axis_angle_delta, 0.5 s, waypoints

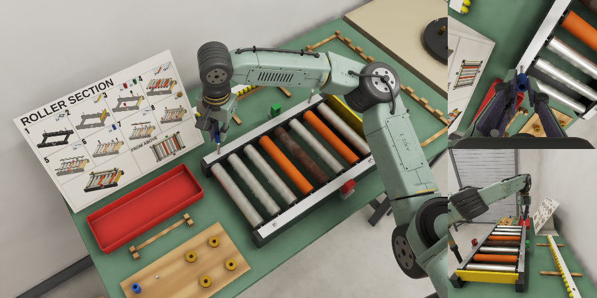R 729 197 1015, 1 0 -100, -86 -51 0, 15. Base. Camera 236 486 1815, 46 -29 -84, -55 -84 -2

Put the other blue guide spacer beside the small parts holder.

position: 0.0 0.0 1.7; rotation: -0.47 -0.88 -0.12 0.1; gripper: 0.7
base: 0.0 0.0 0.0
